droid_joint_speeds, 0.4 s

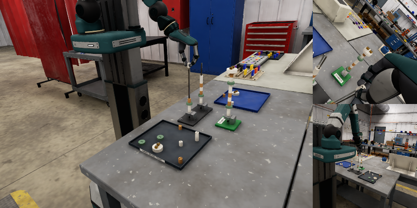R joints -100 29 127 -15 1, -41 484 272, -2 3 -100, -16 99 3, 6, tips 14 36 125, 21 57 125, 4 57 125. Torso joints 827. Base. Camera 679 908 473, -69 -59 -42, -62 78 -8

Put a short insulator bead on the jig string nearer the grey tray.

[0.00, 0.02, 0.01, -0.06, 0.03, 1.00, 0.005, 0.003, -0.001, 0.000, 0.000, 0.000, 0.000, 0.000, 0.000, 0.000, 0.000, 0.000, 0.000]
